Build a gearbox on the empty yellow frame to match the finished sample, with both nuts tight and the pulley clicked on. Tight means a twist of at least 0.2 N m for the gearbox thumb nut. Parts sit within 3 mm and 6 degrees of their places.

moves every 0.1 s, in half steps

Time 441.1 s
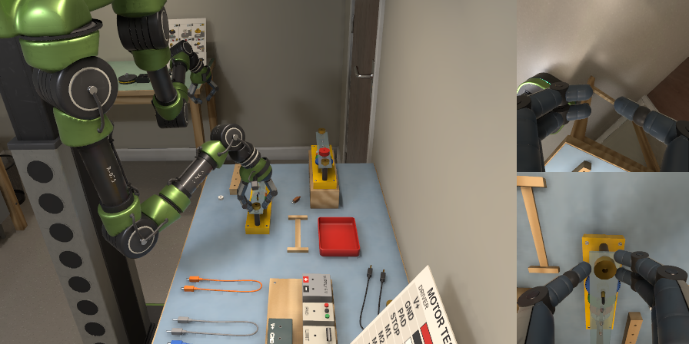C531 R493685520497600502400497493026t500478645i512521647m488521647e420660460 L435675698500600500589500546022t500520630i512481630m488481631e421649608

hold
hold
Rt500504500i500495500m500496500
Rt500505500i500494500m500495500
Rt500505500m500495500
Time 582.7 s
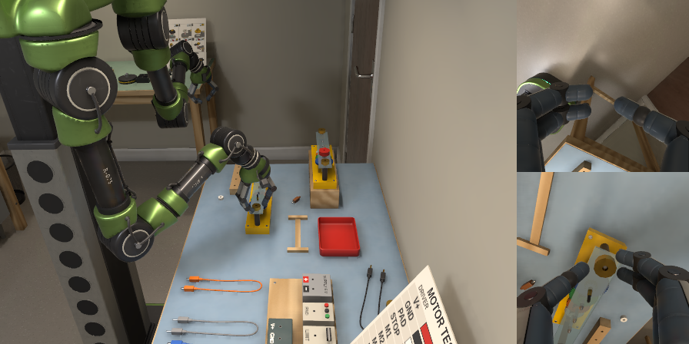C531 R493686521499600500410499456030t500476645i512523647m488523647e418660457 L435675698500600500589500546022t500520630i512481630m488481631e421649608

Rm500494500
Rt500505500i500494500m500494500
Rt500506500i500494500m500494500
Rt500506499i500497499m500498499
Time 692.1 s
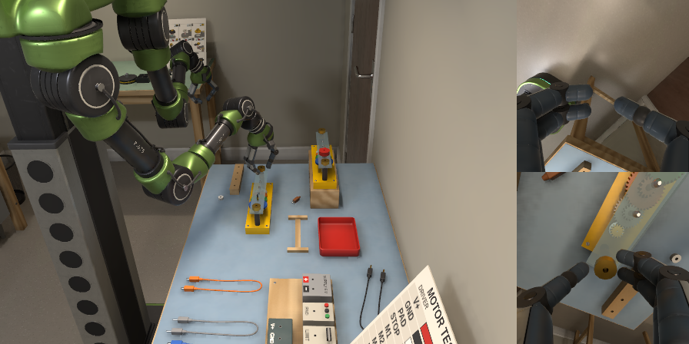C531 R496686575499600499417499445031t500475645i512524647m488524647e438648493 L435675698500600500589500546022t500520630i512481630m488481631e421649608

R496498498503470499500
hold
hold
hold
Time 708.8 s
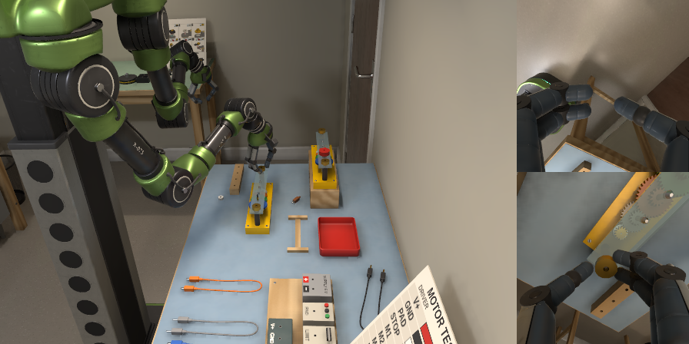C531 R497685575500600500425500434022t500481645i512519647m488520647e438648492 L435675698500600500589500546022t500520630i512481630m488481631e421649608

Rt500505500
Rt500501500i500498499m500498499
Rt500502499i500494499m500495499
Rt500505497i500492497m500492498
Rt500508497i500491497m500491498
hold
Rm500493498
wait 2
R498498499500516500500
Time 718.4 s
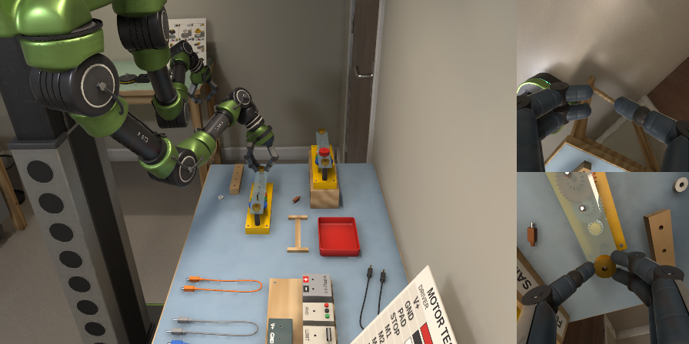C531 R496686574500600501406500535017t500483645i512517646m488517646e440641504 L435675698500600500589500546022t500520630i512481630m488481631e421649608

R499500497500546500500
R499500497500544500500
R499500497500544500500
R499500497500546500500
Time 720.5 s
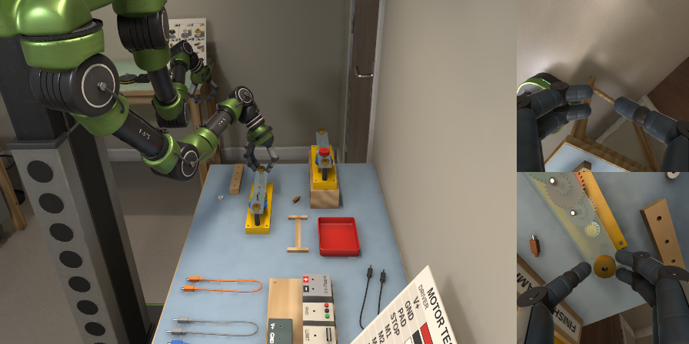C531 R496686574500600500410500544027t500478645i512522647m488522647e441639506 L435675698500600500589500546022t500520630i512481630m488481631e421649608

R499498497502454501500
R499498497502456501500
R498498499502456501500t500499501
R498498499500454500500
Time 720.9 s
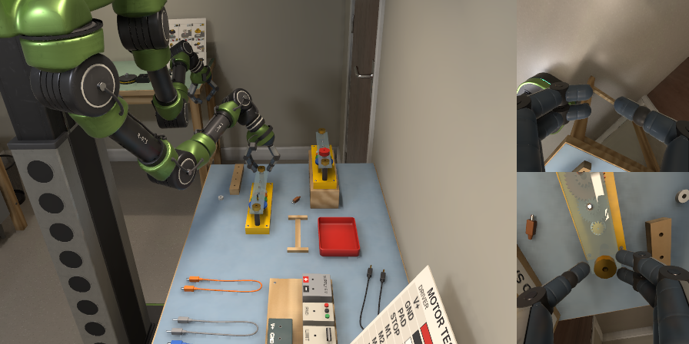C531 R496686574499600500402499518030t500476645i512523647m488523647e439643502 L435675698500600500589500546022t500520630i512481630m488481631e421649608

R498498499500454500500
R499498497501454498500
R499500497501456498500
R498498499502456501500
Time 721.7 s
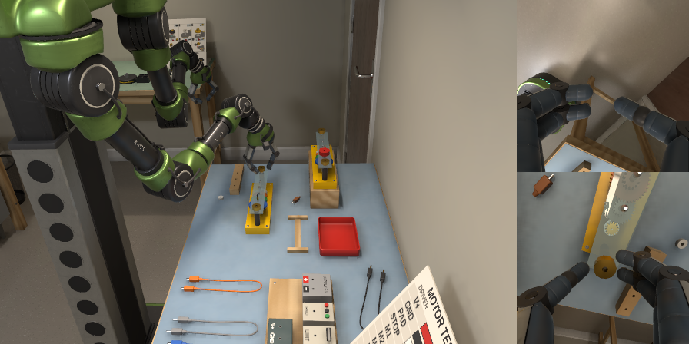C531 R496686575499600499407499463031t500476646i512523647m488523647e438647495 L435675698500600500589500546022t500520630i512481630m488481631e421649608

R498498499502456501500
R498498499502454501500
R498498499502456501500
R498498499502470501500
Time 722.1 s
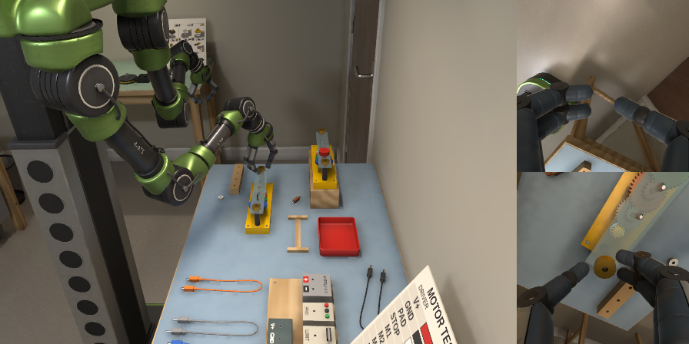C531 R496686575499600499420499439031t500476646i512523647m488523647e438648493 L435675698500600500589500546022t500520630i512481630m488481631e421649608

hold
R498498499500496500500
hold
hold
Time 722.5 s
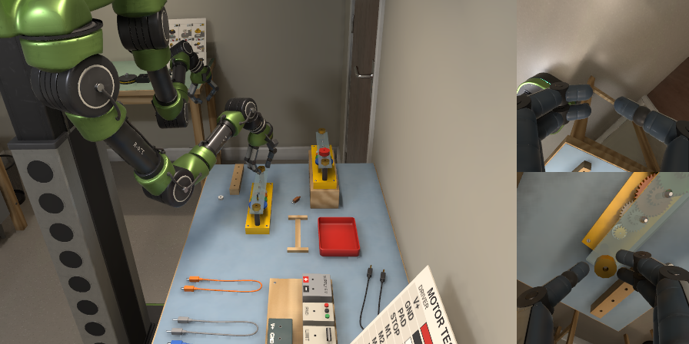C531 R496685575498600500425499434031t500476646i512523647m488523647e438648492 L435675698500600500589500546022t500520630i512481630m488481631e421649608

Rt500506500i500495500m500495500
hold
Rt500506500i500495500m500495500
Rt500506500i500495500m500495500
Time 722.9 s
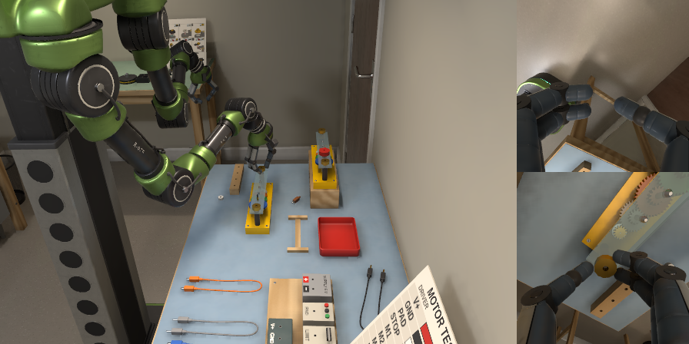C531 R496685575498600499424498434021t500481646i512519647m488519647e438648492 L435675698500600500589500546022t500520630i512481630m488481631e421649608

Rt500506500i500499500m500495500
Rt500502499i500498499m500499499
Rt500505497i500496498m500497498
Rt500508496i500493497m500494497
Rt500509497i500492498m500493498
hold
Rt500508497
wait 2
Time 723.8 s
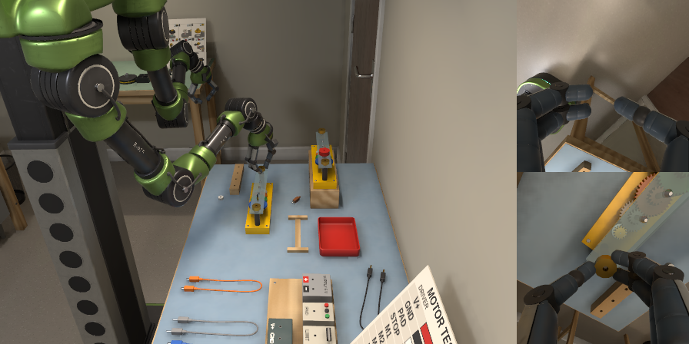C531 R496685575498600499424498435017t500484645i512518647m488518646e438648492 L435675698500600500589500546022t500520630i512481630m488481631e421649608

R499498497501514498500
R499500497501530498500
R499500497500542500500
R499500497500546500500
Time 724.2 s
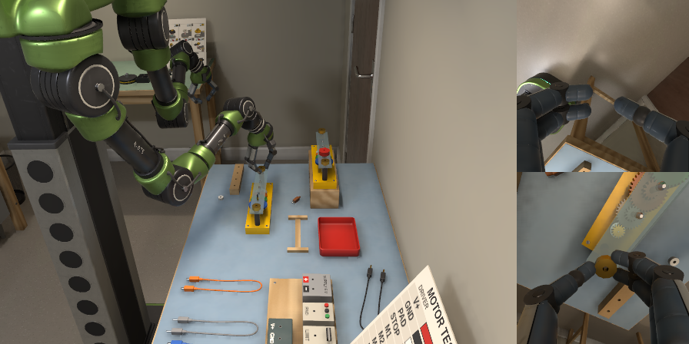C531 R496686575499600500416499446017t500484645i512518647m488518646e438648493 L435675698500600500589500546022t500520630i512481630m488481631e421649608

R499500497500546500500
R497498497501544498500
R497498497498544499500
R497500497498546499500
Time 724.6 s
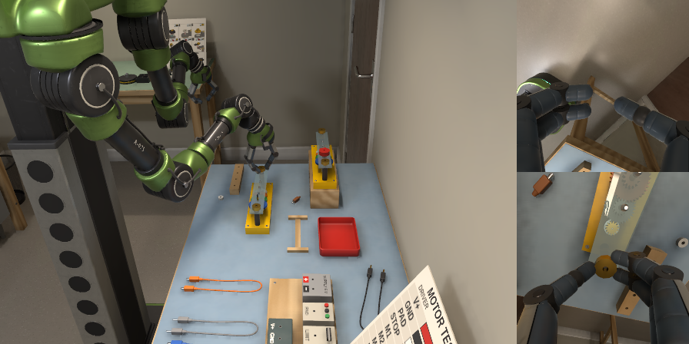C531 R496686575499600500405499470017t500484645i512517647m488518646e438647496 L435675698500600500589500546022t500520630i512481630m488481631e421649608

R497500497498546499500
R497500497501546498500
R497500497501546498500
R497500497500546500500
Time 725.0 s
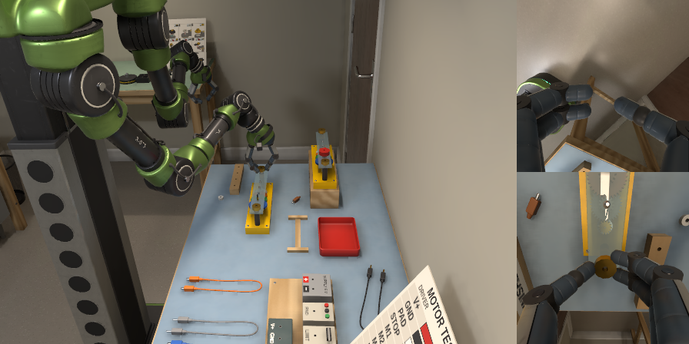C531 R496686575499600501400499498017t500484645i512517647m488518646e438645499 L435675698500600500589500546022t500520630i512481630m488481631e421649608

R497500497498544499500
R499500497498544499500
R499500497500546500500
R499500497500546500500
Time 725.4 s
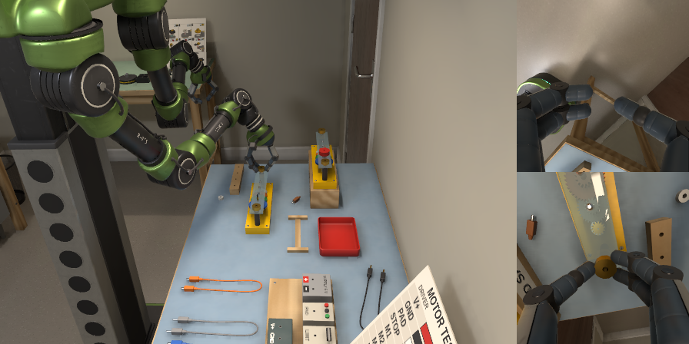C531 R496686574499600500402499521017t500484645i512517647m488518646e440642503 L435675698500600500589500546022t500520630i512481630m488481631e421649608

R497500497500546500500
R497498497498544499500
R498500499498544499500
R498500499500546500500
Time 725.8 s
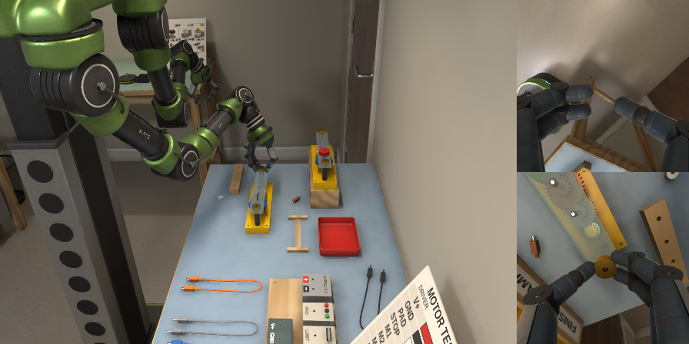C531 R496686574499600500414499550017t500484645i512517647m488518646e441638507 L435675698500600500589500546022t500520630i512481630m488481631e421649608

R498500499501546498500
R497500497501546498500
R497500497500546500500
R497500497500542500500
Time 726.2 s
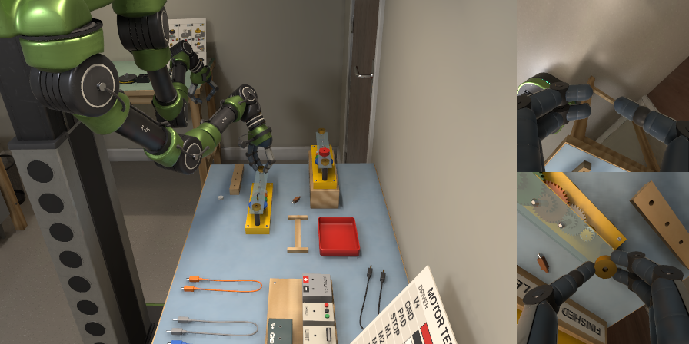C531 R496686574500600501431500572017t500484645i512517647m488518646e444635510 L435675698500600500589500546022t500520630i512481630m488481631e421649608

R497500497500530500500
hold
hold
hold
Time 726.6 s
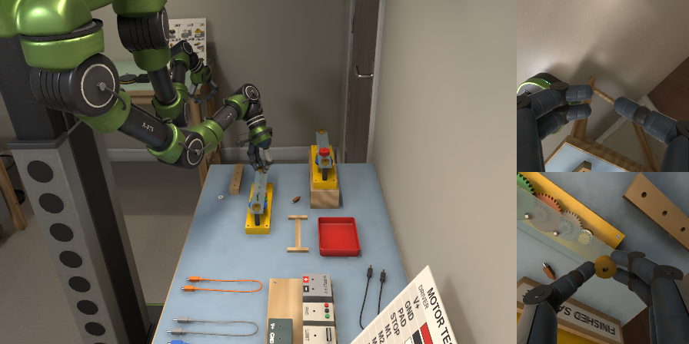C531 R496686574500600501441500581017t500484645i512517647m488518646e445633512 L435675698500600500589500546022t500520630i512481630m488481631e421649608

hold
R498500499500484500500t500504499i500497499m500497499
R498498499500468500500t500501500i500499500m500499500
R498498499500458500500t500498500i500501500m500502500
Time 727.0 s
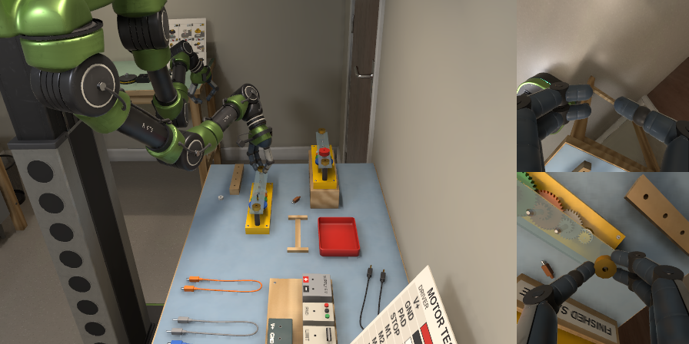C531 R496686574500600501435500576018t500483645i512518647m488518646e444634511 L435675698500600500589500546022t500520630i512481630m488481631e421649608

R499498497500454500500t500497500i500503500m500503500
R499500497500454500500t500496500i500504500m500504500
R500498500500454500500t500494500i500505500m500506500
R500498500500454500500m500504500
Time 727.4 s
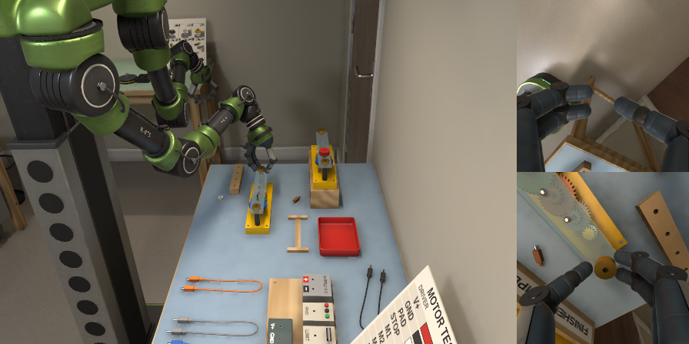C531 R496686574499600500417499556026t500478646i512522647m488522646e442638508 L435675698500600500589500546022t500520630i512481630m488481631e421649608

R498498499501454498500i500502500m500502500
R497498497501454498500
R498498499501454498500
R498498499500454500500
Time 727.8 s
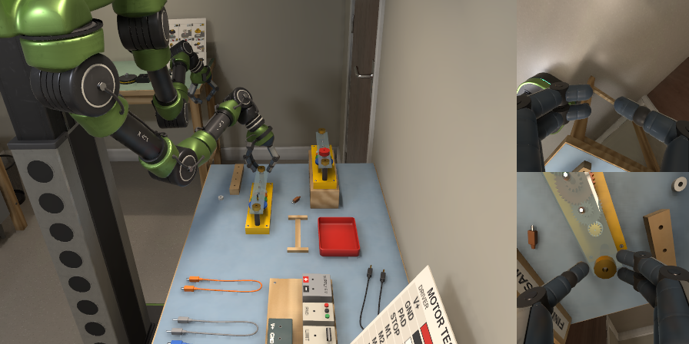C531 R496686574500600500405500531031t500475646i512524647m488524647e440641504 L435675698500600500589500546022t500520630i512481630m488481631e421649608

R500498500500454500500
R498498499500454500500
R498498499500454500500
R498498499501456498500
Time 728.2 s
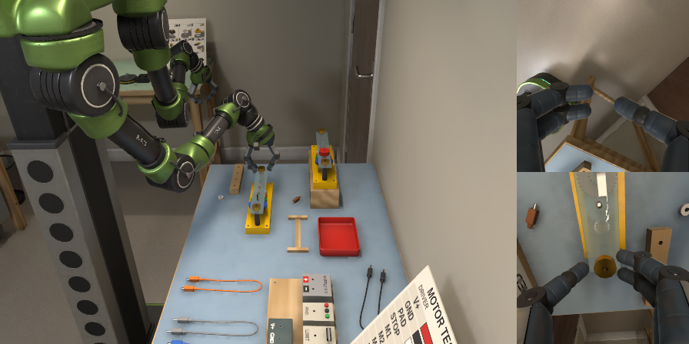C531 R496686575499600500400499503031t500475646i512524647m488524647e439644500 L435675698500600500589500546022t500520630i512481630m488481631e421649608

R498500499501456498500
R498498499502456501500
R498498499502454501500
R498498499500454500500
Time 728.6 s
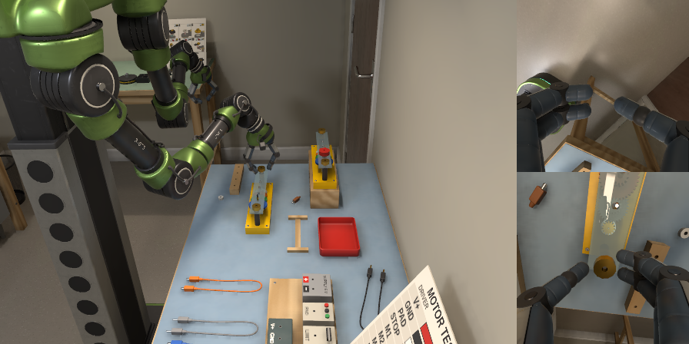C531 R496686575499600500403499476031t500475646i512524647m488524647e438646497 L435675698500600500589500546022t500520630i512481630m488481631e421649608

R498498499501454498500
R498500499500456500500
R498498499502456501500
R498498499502454501500
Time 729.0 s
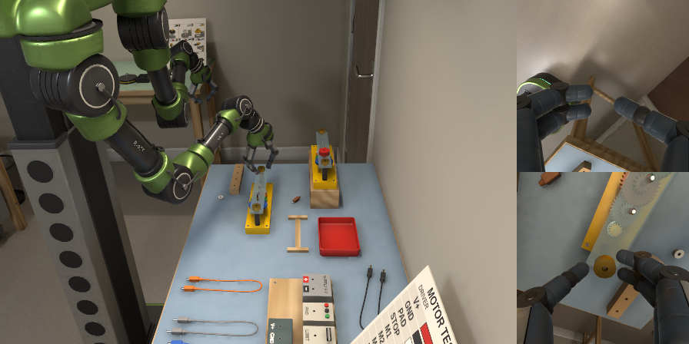C531 R496686575500600499411499454031t500475646i512524647m488524647e438648494 L435675698500600500589500546022t500520630i512481630m488481631e421649608

R498498499500456500500
R498498499500470500500
hold
hold
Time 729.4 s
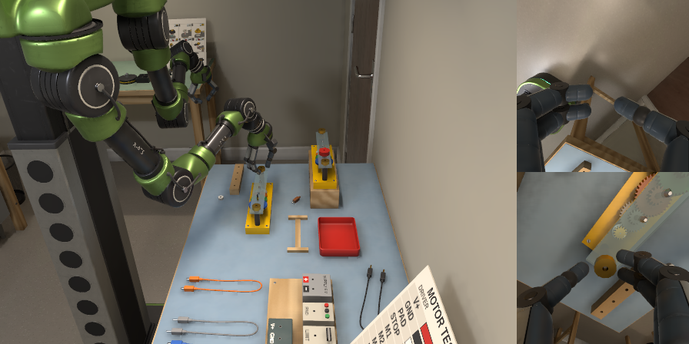C531 R496685575500600499424499434031t500475646i512524647m488524647e438648492 L435675698500600500589500546022t500520630i512481630m488481631e421649608

hold
hold
Rt500505500i500494500m500495500
hold
Rt500505500i500494500m500495500
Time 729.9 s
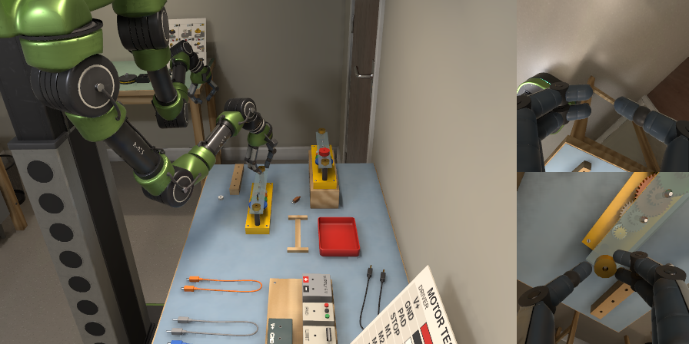C531 R496685575499600499425499434023t500479646i512519647m488520647e438648492 L435675698500600500589500546022t500520630i512481630m488481631e421649608

Rt500505500i500494500m500495500
Rt500505500i500499499m500495500
Rt500505500i500499499m500498500
Rt500502499i500496498m500498499
Rt500505497i500492498m500496498
Rt500505497m500495498
hold
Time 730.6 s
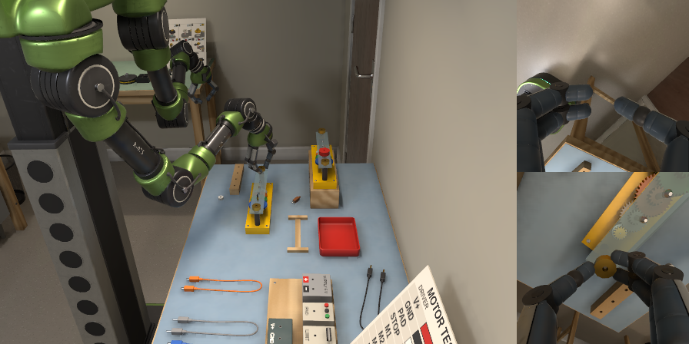C531 R496686575499600499424499434017t500483645i512517647m488517646e438648492 L435675698500600500589500546022t500520630i512481630m488481631e421649608

hold
Rt500506498
hold
Rm500495498
hold
Ri500493498
R498498499501502498500t500507498
R498498499501514498500m500495499
R498498499501530498500i500492498
R499498497502540501500m500494499
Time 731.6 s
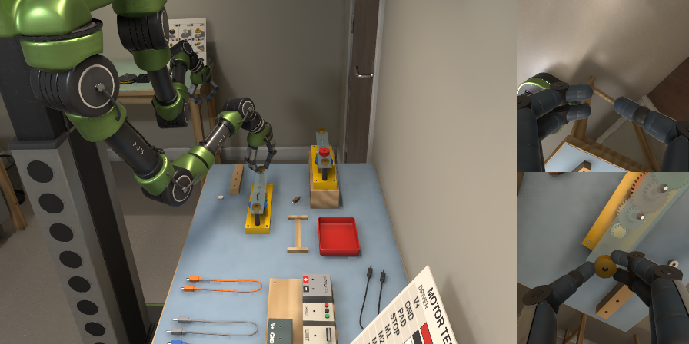C531 R496686575500600500418500443017t500483645i512517647m488518646e438648492 L435675698500600500589500546022t500520630i512481630m488481631e421649608

R499500497502544501500m500493498
R499500497500546500500t500507497
R499498497500546500500
R499498497501546498500
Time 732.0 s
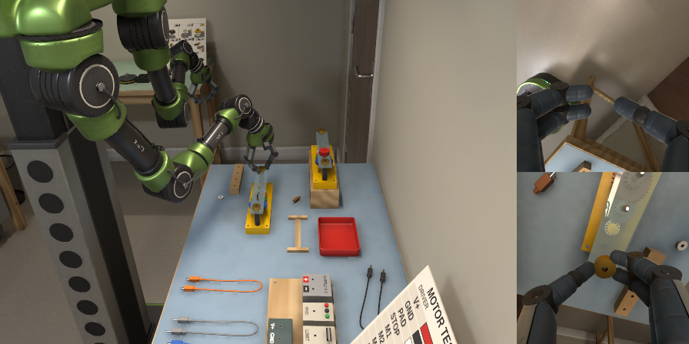C531 R496686575499600500406499467017t500483645i512517647m488517646e438647495 L435675698500600500589500546022t500520630i512481630m488481631e421649608

R499498497501546498500
R499500497501546498500
R499500497500546500500
R499500497500544500500
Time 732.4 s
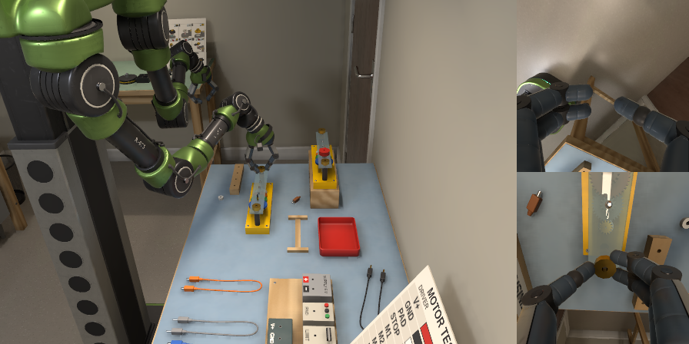C531 R496686575500600501400500494017t500483645i512517647m488517646e438645498 L435675698500600500589500546022t500520630i512481630m488481631e421649608

R499500497498544499500
R499500497498546499500
R499498497500546500500
R499500497500546500500
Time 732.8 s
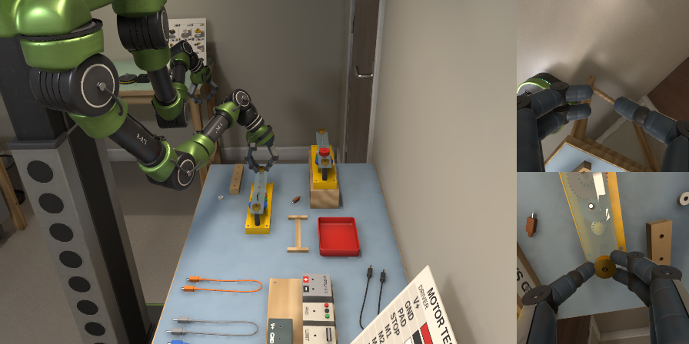C531 R496686574500600501402500522017t500483645i512517647m488517646e439643502 L435675698500600500589500546022t500520630i512481630m488481631e421649608

R499498497500546500500
R499500497500546500500
R499500497500544500500
R499500497500544500500
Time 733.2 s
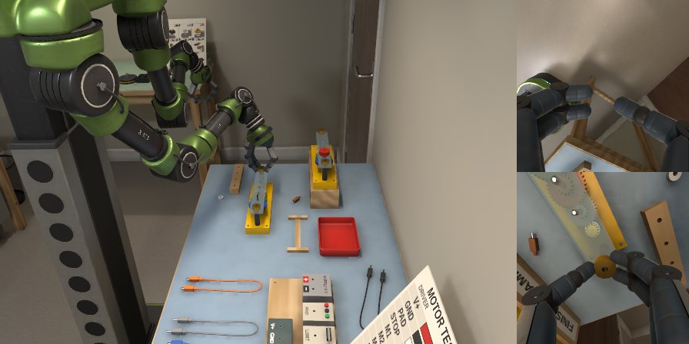C531 R496686574500600501412499547017t500483645i512517647m488517646e441640506 L435675698500600500589500546022t500520630i512481630m488481631e421649608

R499500497501546498500
R499500497500546500500
R499500497498546499500
R499500497500546500500
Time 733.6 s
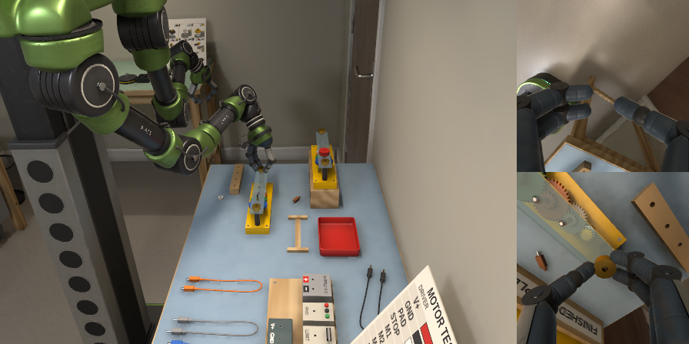C531 R496686574500600501428500570017t500483645i512517647m488517646e443636509 L435675698500600500589500546022t500520630i512481630m488481631e421649608

R500500496500542500500
R500500496500530500500
hold
hold
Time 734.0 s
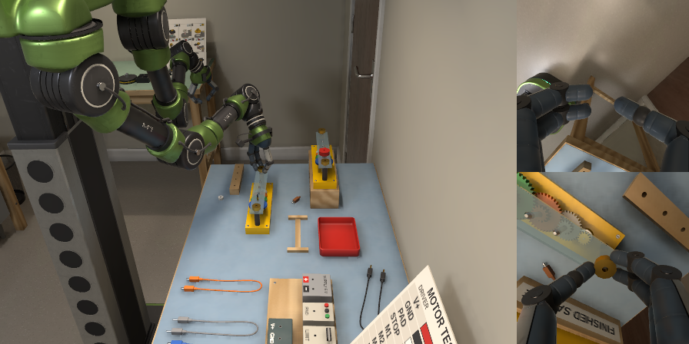C531 R496686574501600501441500581017t500483645i512517647m488517646e445633512 L435675698500600500589500546022t500520630i512481630m488481631e421649608

hold
hold
R499500497500484500500t500503499i500496499m500496499
R501500498500470500500t500499500i500499500m500499500
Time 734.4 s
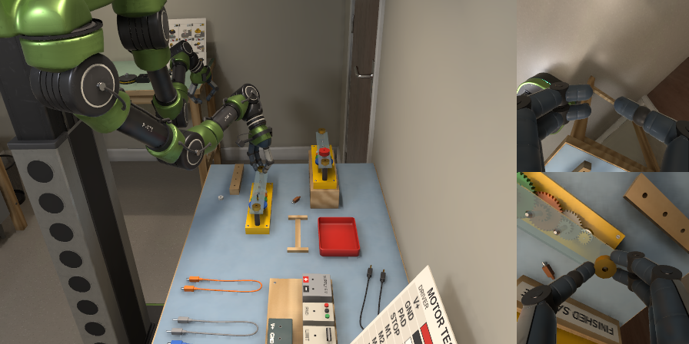C531 R496686574500600501437500578017t500483645i512517647m488517646e445633512 L435675698500600500589500546022t500520630i512481630m488481631e421649608

R501498498500458500500t500498500i500501500m500502500
R500498496500454500500t500497500i500502500m500503500
R499500497500452500500t500497500i500503500m500504500
R499500497501454498500t500496500i500505499m500505500
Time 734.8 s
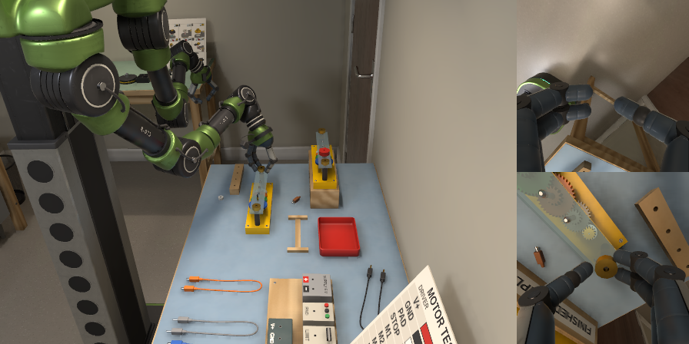C531 R496686574500600501419499558024t500479645i512521648m488521647e442637508 L435675698500600500589500546022t500520630i512481630m488481631e421649608

R498498499501454498500t500496501i500505499m500505500
R498498499501454498500i500503499m500503500
R498498499500454500500i500501500m500501500
R498498499500454500500t500499500i500499500m500499500
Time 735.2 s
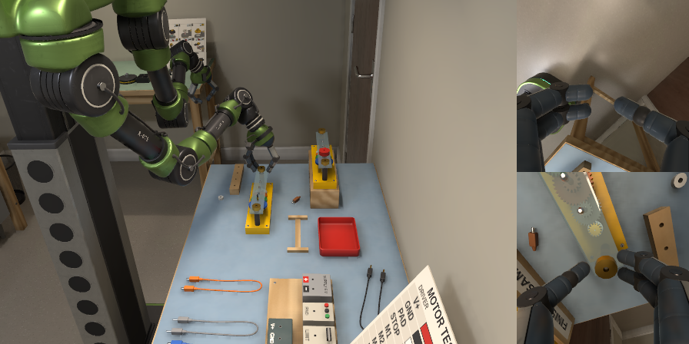C531 R497686574500600501406500534031t500476646i512524647m488524647e440641504 L435675698500600500589500546022t500520630i512481630m488481631e421649608

R498498499500454500500
R498498499501454498500
R498498499501456498500
R498498499500456500500
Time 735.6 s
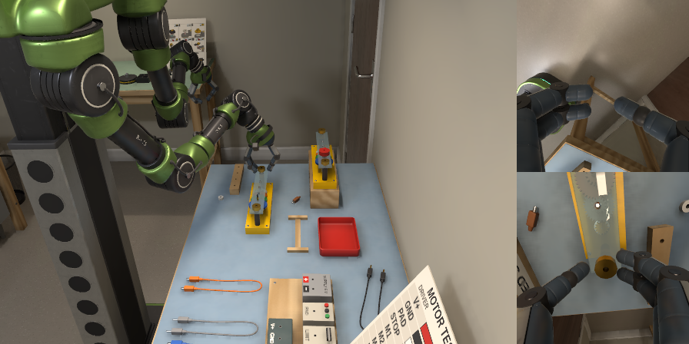C531 R497686574500600500400500507031t500476645i512524647m488523647e439644501 L435675698500600500589500546022t500520630i512481630m488481631e421649608

R498498499500456500500
R497498501500454500500
R498498499502454501500
R498498499502454501500
